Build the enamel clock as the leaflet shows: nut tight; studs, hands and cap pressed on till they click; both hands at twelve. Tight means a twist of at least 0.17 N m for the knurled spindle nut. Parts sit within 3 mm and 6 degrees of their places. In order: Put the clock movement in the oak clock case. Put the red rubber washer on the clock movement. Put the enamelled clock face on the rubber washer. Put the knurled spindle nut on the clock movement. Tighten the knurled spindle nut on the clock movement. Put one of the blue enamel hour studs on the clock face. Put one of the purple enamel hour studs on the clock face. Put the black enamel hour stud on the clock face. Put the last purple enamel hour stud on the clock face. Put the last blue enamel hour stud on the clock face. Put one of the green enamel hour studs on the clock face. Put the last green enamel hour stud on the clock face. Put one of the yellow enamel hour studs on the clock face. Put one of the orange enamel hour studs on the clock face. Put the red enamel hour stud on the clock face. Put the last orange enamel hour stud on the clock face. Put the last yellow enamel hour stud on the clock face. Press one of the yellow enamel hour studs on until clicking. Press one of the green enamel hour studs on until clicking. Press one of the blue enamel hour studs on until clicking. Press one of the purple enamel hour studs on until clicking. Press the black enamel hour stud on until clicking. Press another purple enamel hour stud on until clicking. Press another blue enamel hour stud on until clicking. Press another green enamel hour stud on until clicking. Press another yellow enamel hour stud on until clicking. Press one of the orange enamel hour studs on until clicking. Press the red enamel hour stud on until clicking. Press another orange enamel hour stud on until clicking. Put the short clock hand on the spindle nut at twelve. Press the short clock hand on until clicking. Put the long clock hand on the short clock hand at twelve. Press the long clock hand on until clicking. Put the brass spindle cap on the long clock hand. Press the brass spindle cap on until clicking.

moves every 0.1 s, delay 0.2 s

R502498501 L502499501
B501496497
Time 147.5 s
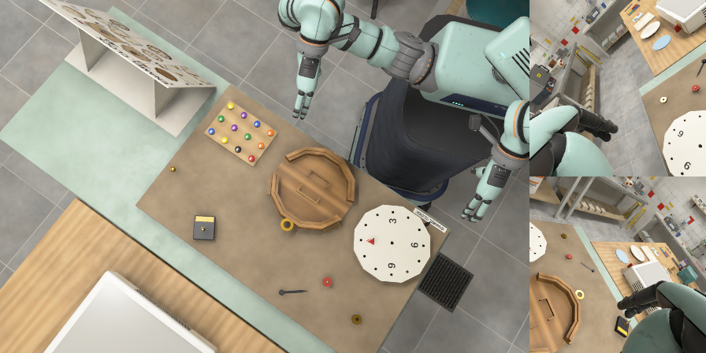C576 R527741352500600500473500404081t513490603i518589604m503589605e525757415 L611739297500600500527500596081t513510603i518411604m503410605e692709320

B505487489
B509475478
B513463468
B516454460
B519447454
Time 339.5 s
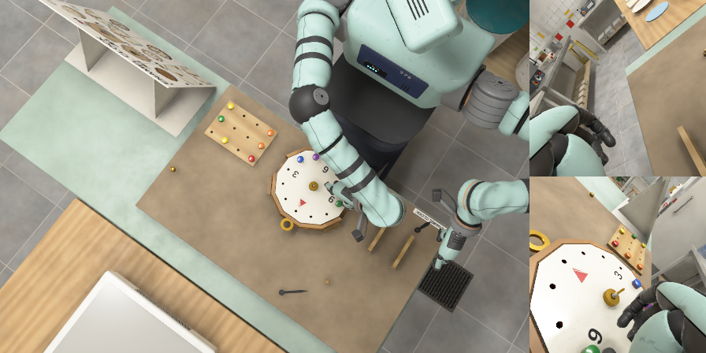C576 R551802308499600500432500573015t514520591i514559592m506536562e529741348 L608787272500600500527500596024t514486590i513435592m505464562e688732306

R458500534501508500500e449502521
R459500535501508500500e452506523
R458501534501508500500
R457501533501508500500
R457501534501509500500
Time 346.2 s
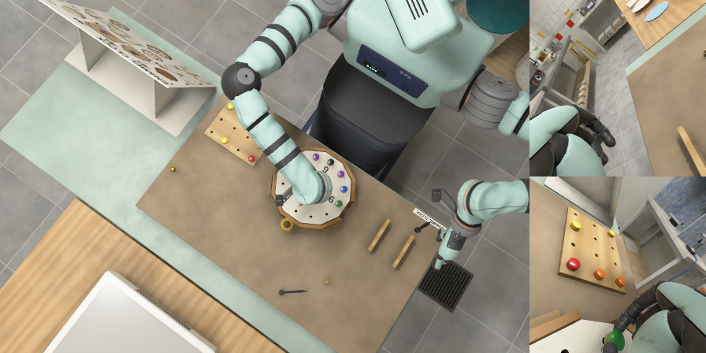C576 R522809328500600501472499596007t515525590i515551592m506538553e491747364 L608787272500600500527500596024t514486590i513435592m505464562e688732306

R500499501499500500500
hold
R500499502
hold
R499499502
R498500503
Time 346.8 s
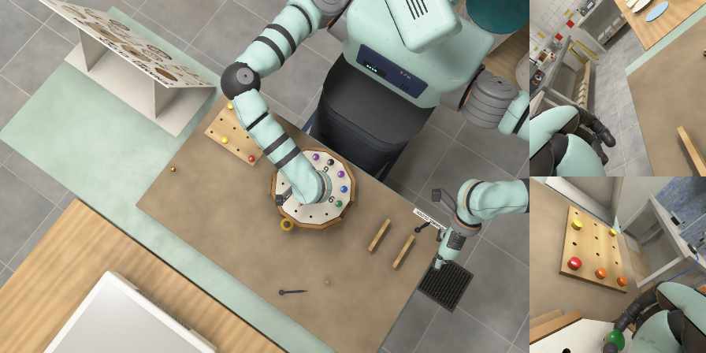C576 R522809328500600500472500596007t515525590i515551592m506538553e491748364 L608787272500600500527500596024t514486590i513435592m505464562e688732306

R498501503
hold
hold
hold
hold
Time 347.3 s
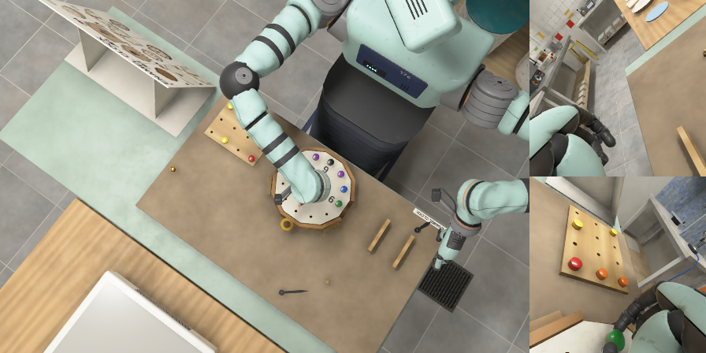C576 R521809329500600500472500596007t515525590i515551592m506538553e490748364 L608787272500600500527500596024t514486590i513435592m505464562e688732306

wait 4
R499499502
hold
hold
R500498502
hold
hold
R501500502
hold
R500500502
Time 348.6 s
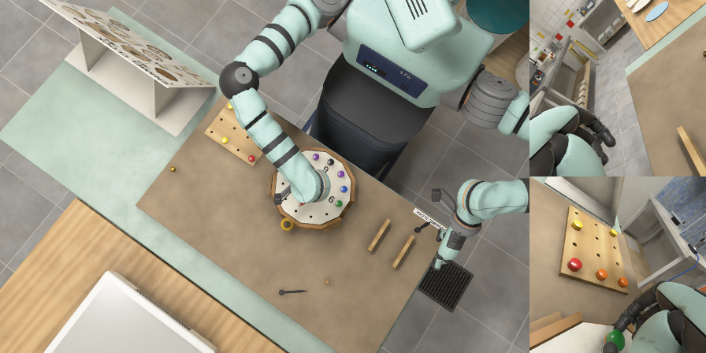C576 R521810329500600500472500596007t515525590i515551592m506538553e490748364 L608787272500600500527500596024t514486590i513435592m505464562e688732306

R500500501
R500500501
R500500502
R500499503
R500499503
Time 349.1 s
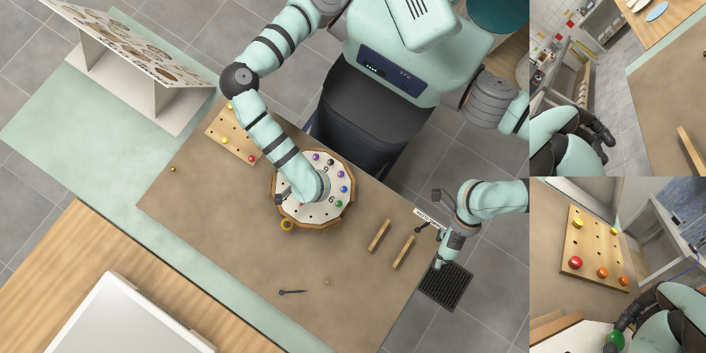C576 R521810329500600500472500596007t515525590i515551592m506538553e490749364 L608787272500600500527500596024t514486590i513435592m505464562e688732306

hold
R499500502
hold
R501500501
Rt499505498i501494497
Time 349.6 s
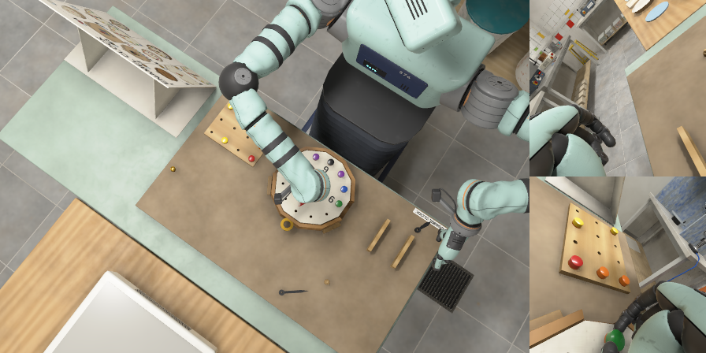C576 R521811329500600500472500596007t515525590i515551592m506538553e490749364 L608787272500600500527500596024t514486590i513435592m505464562e688732306

R500500501
Rt499506498i501493497
R500500502t500507497i502492496
Rt500508497i502491496
Rt500509496i502490495
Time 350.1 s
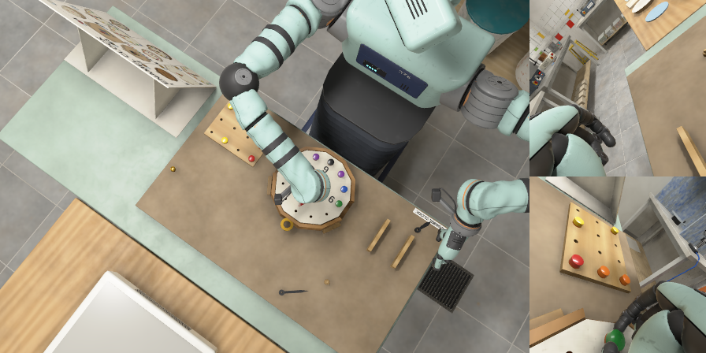C576 R521811329500600500472500596007t515525590i515551592m506538553e490749364 L608787272500600500527500596024t514486590i513435592m505464562e688732306

Rt500508497i501492496
Rt500503499i500497499
Rt500499500i500501500
Rt500498500i500502500
Rt500497500i500503500
Rt499497500i499503500
Rt499496500i499506500m500500502
Rt499498500m500499505
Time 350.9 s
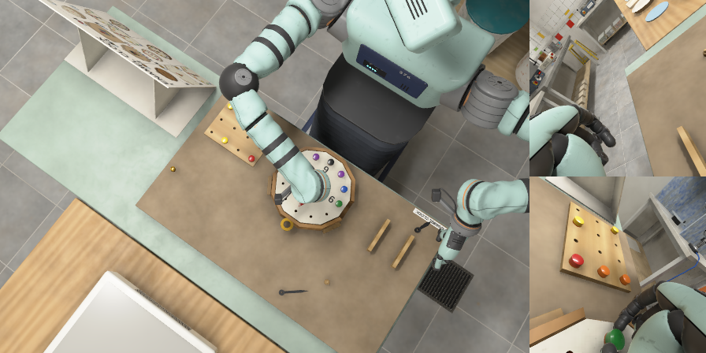C576 R521811329500600500472500596010t515523590i516552592m506538553e490750364 L608787272500600500527500596024t514486590i513435592m505464562e688732306

Rm500498506
Rm500499506
R500497501m500500505
R499487502
R494478505
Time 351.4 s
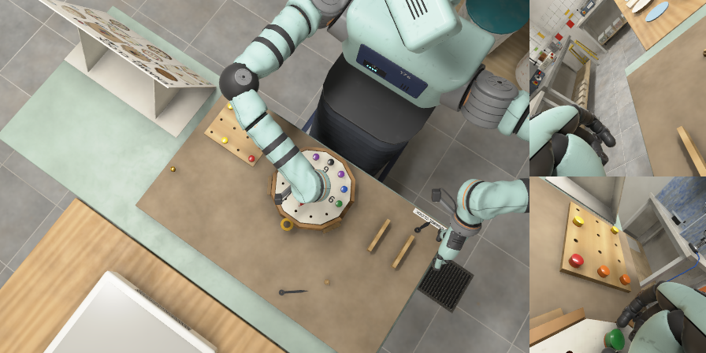C576 R521811329500600500472500596015t514520590i515558592m506536559e490750364 L608787272500600500527500596024t514486590i513435592m505464562e688732306

R479482513e486489515
R462491521
R454497525m500500501
R454498525
R454498525
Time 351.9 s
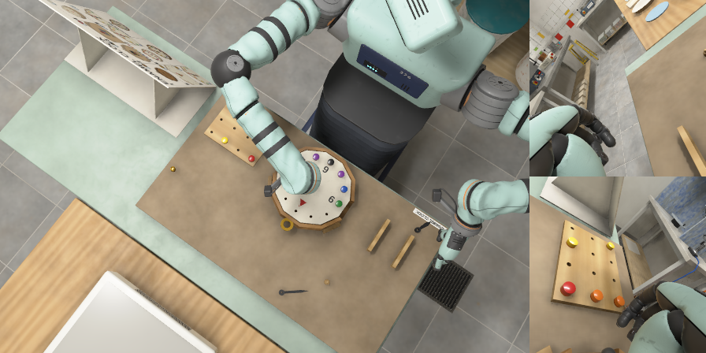C576 R512804334500600499472500596015t514520590i515558592m506536562e484744372 L608787272500600500527500596024t514486590i513435592m505464562e688732306

R453500525
R455505523
R459510520
R469514515
R481516509
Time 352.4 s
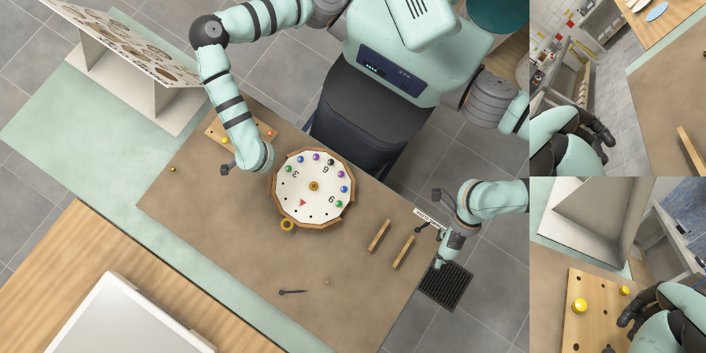C576 R485806348500600500472501596015t514520590i515558592m506536563e472740392 L608787272500600500527500596024t514486590i513435592m505464562e688732306

R491510504
hold
hold
hold
hold
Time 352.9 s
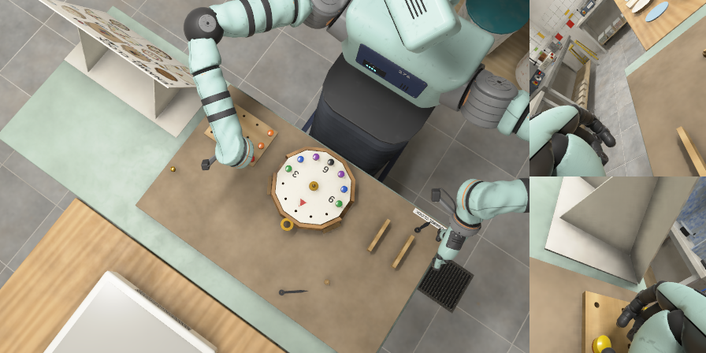C576 R477812351500600500472500596015t514520590i515558592m506536563e470742394 L608787272500600500527500596024t514486590i513435592m505464562e688732306

hold
hold
R501499500
hold
hold
hold
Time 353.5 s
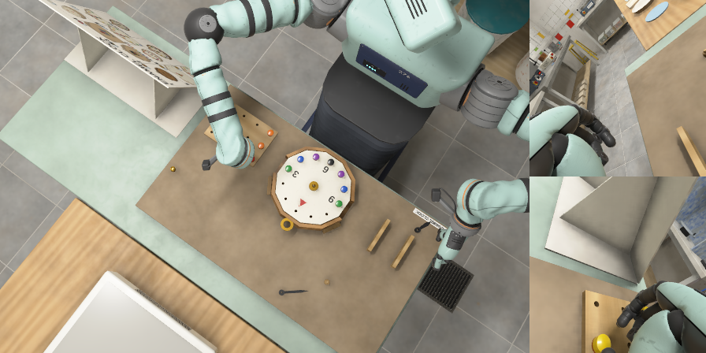C576 R477812351500600500472500596015t514520590i515558592m506536563e470742394 L608787272500600500527500596024t514486590i513435592m505464562e688732306

R500505503
R500511503
R500511503500499500500e498513499
R500509502e499511498
R500505501
hold
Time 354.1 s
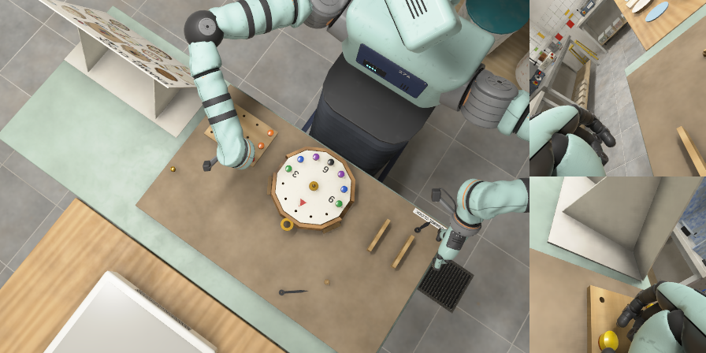C576 R477816351500600500471500596015t514520590i515558592m506536563e470746394 L608787272500600500527500596024t514486590i513435592m505464562e688732306

hold
hold
Rt500505500i500495500
hold
Ri500495500
Ri501495500
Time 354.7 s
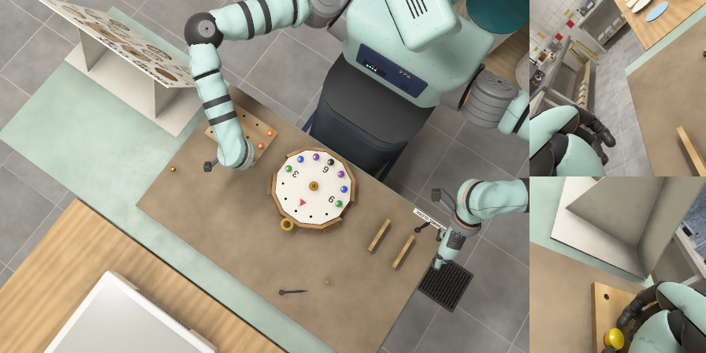C576 R477817351500600500471500596014t514521590i514558592m506536563e470746394 L608787272500600500527500596024t514486590i513435592m505464562e688732306

Rt501502500i501495500
Rt500501500i500499500
Rt500501499i500497498m500500499
Rt500506497i501493496m500500497
Rt501509495i502490494
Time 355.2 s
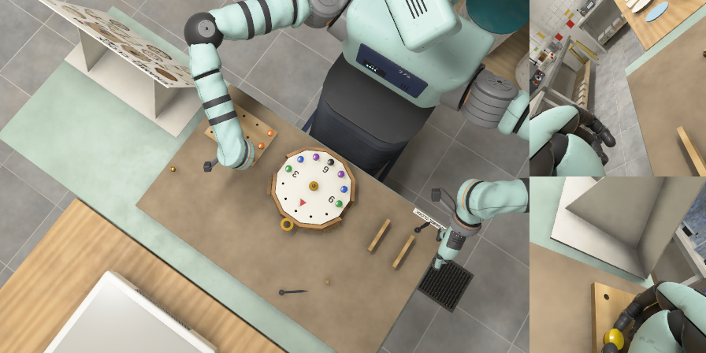C576 R477817351500600500471500596007t515525591i515552592m506536563e470746394 L608787272500600500527500596024t514486590i513435592m505464562e688732306

Ri502491495m500500497
Rm500500497
R501494502t500504499i501495498
R501485503m500500497
R507478499
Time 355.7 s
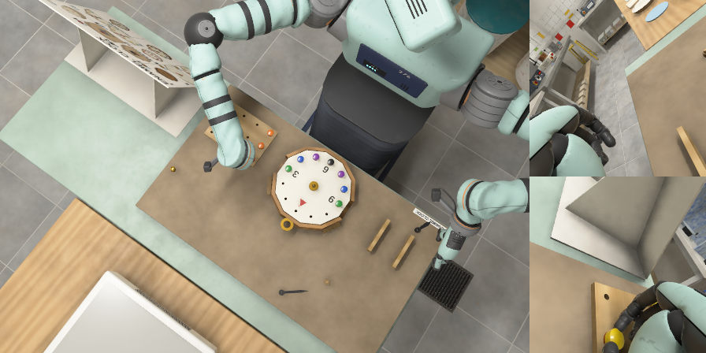C576 R477817351500600500471500596006t515525590i516551592m506537558e470746394 L608787272500600500527500596024t514486590i513435592m505464562e688732306

R517475490500499500500m500500497
R527480480500497500500
R534490473500497500500
R538498470500497500500m500501498
R538499469500496500500t501505498i501494498
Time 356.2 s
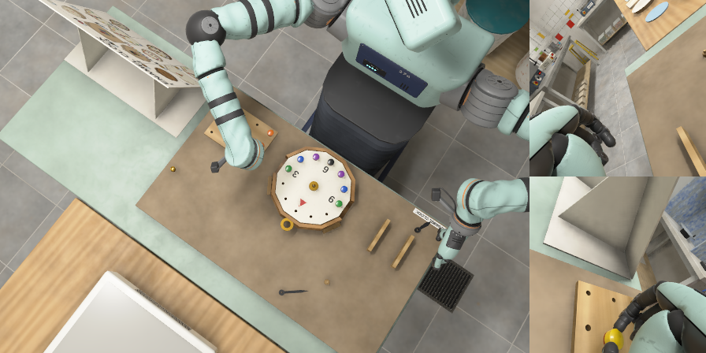C576 R484807347500600500469500595006t514525590i515551592m506537555e473740390 L608787272500600500527500596024t514486590i513435592m505464562e688732306

R537498469500496500500t501506497i501493497
R536498470500496499500t501507497i501492496
R535498472499496499500t500508496i501491495e528508468
R534498473499497500500t501510496i502490495
R528501479499498500500t501511495i502489494
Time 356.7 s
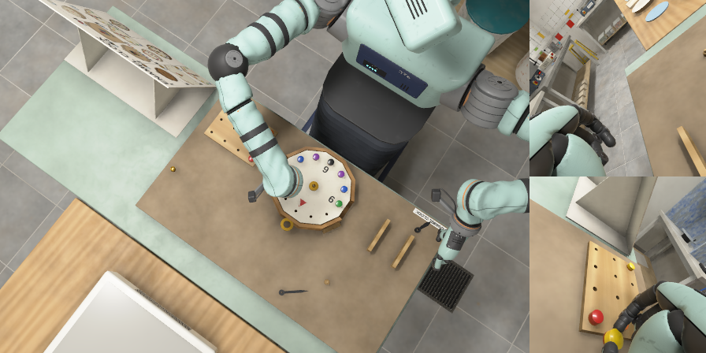C576 R507807328500600501462499592007t515525590i515551592m506538553e489742367 L608787272500600500527500596024t514486590i513435592m505464562e688732306

R517504488499498500500
R507505495
R502502500t501507497i502492496
Rt500504498i501495497
hold
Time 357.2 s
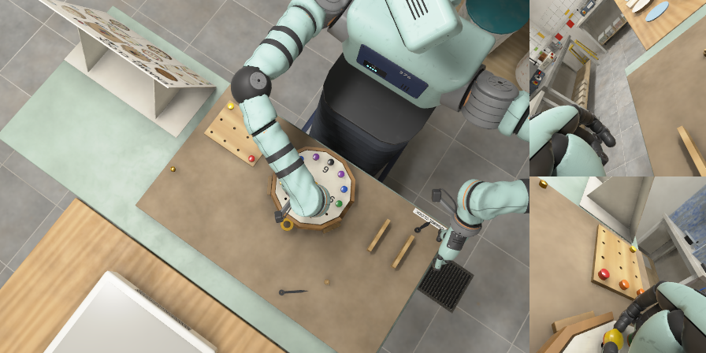C576 R517809319499600501459499591006t515525590i515551592m506538553e497745360 L608787272500600500527500596024t514486590i513435592m505464562e688732306

hold
R500501501
R501503501
R501503502
R500501502
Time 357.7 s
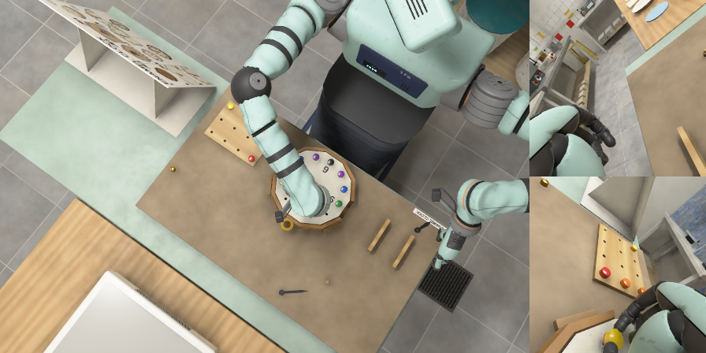C576 R518809319499600500459499591007t515525590i515551592m506538553e497745360 L608787272500600500527500596024t514486590i513435592m505464562e688732306

hold
R501499502
hold
R500499502
hold
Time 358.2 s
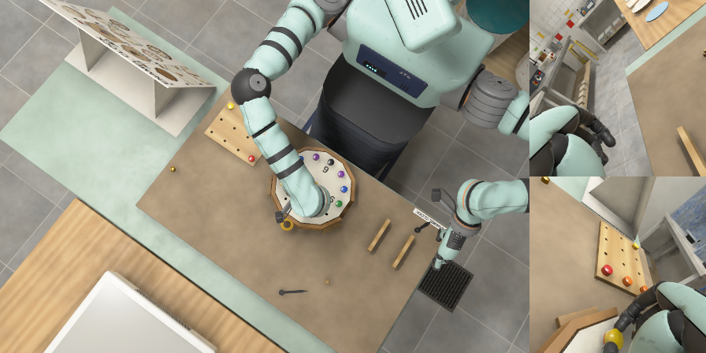C576 R518810319499600500459499591007t515525590i515551592m506538553e497746359 L608787272500600500527500596024t514486590i513435592m505464562e688732306

R500499502
R500500502
R500500501
R500500501t500505498i501494497
R500501501t500506498i501493497
Rt500507497i501492496
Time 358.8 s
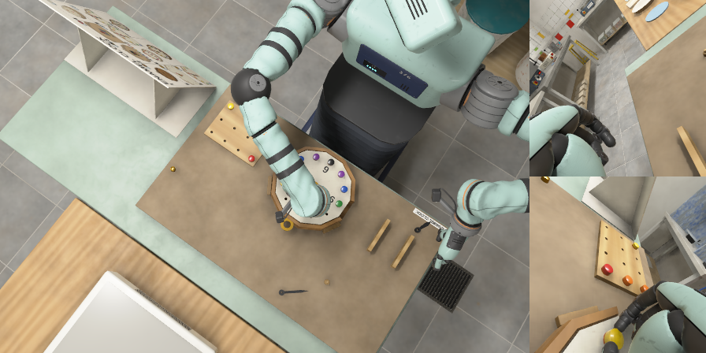C576 R518811319499600500459499591007t515525590i515551592m506538553e497746359 L608787272500600500527500596024t514486590i513435592m505464562e688732306

Rt501508497i502491496
Rt500509496i502490495
Rt500510496i502489495
Rt500508497i501491496
Rt500503499i500497499
Rt500499500i500501500
Rt500498500
Rt500497500i500502500
Rt500497500i500503500
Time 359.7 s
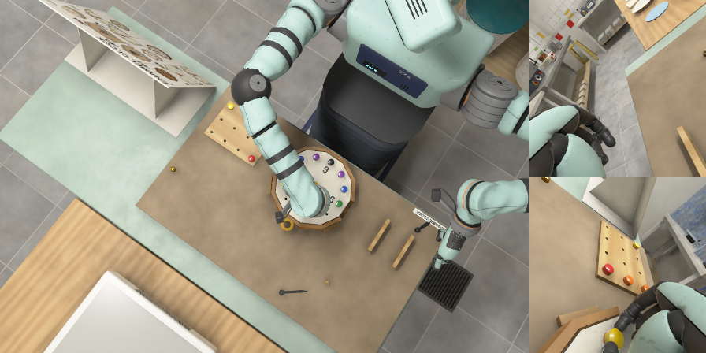C576 R518811319499600500459499591007t515525590i515551592m506538553e497746359 L608787272500600500527500596024t514486590i513435592m505464562e688732306

Rt499496500i499506500m500500501
Rt499498500i499506500m500499505
Ri499504500m500500505
Ri500501500m500500505
R500497502m500500505
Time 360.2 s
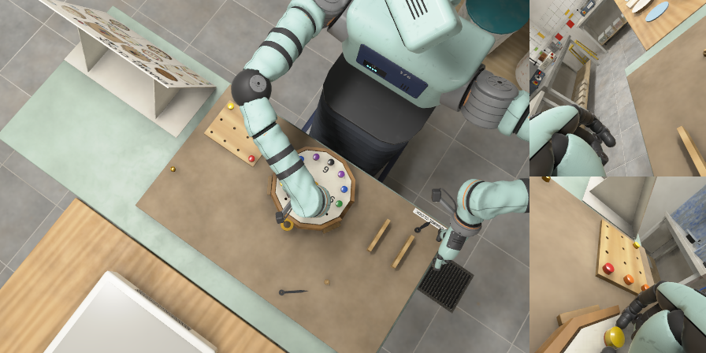C576 R518811319499600500459499591015t514520590i514557592m506537554e497747359 L608787272500600500527500596024t514486590i513435592m505464562e688732306

R499489503
R497482506m500500503
R490483519500503500500
R482488533500506500500
R477494541500507499500
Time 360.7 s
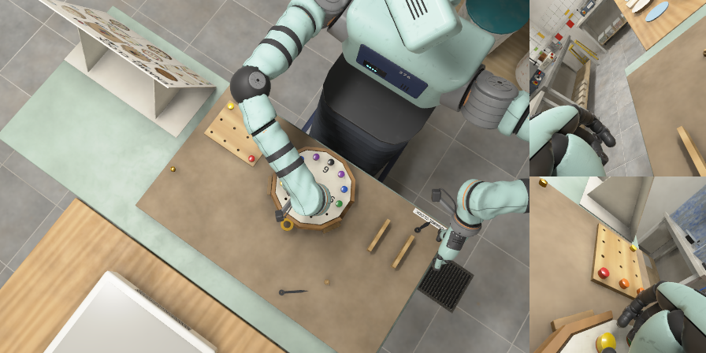C576 R517807320499600500459500591015t514520590i514558592m506537561e496744360 L608787272500600500527500596024t514486590i513435592m505464562e688732306

R476499542500507499500e467504534
R477505540501506500500e471509533
R480510536501505500500
R486513526
R492514516
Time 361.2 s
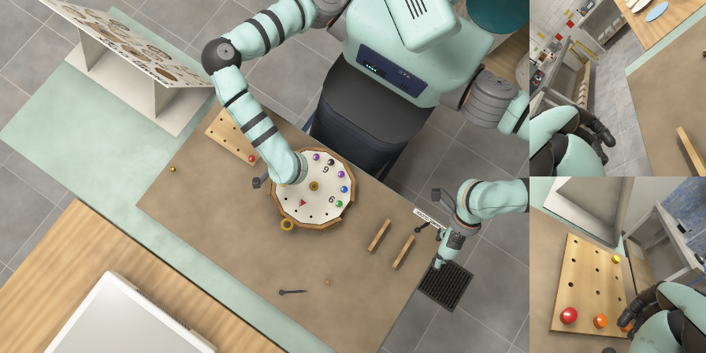C576 R506806340500600499469501595015t514520590i514558592m506537562e479743378 L608787272500600500527500596024t514486590i513435592m505464562e688732306

R497509508
hold
hold
hold
R503505501
